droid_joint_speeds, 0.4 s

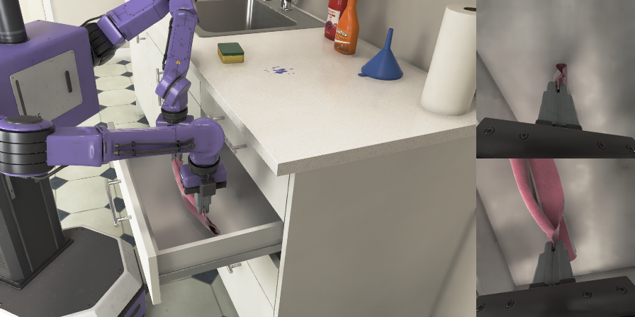R joints 96 13 74 72 82 91 -104, 539 0 704, -10 10 -99, 73 68 0, 4. L joints 133 42 38 131 -59 -66 17, 371 170 702, 0 1 -100, 95 31 0, 3. Torso joints 538. Camera 920 -715 1360, -32 78 -54, 92 40 3

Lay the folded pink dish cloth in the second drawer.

[-0.10, 0.32, -0.08, 0.47, -0.13, -0.24, 0.25, 0.95, -0.28, -0.36, 0.05, 0.08, -0.43, 0.29, 0.49, 0.95, 0.000]
